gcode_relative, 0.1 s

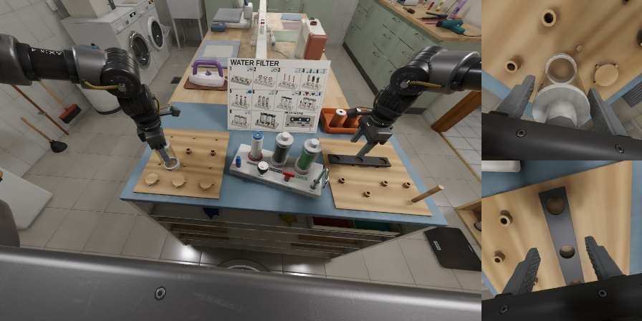R 581 -389 983, 0 0 -100, 100 0 0, 62. L 503 316 983, 0 0 -100, -87 -49 0, 70. Camera 124 6 1467, 59 5 -80, 9 -100 0

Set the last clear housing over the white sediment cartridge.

T2 G91 G1 X0.1 Y0.0 Z0.9 A0.0 B0.0 C0.0 S65.7
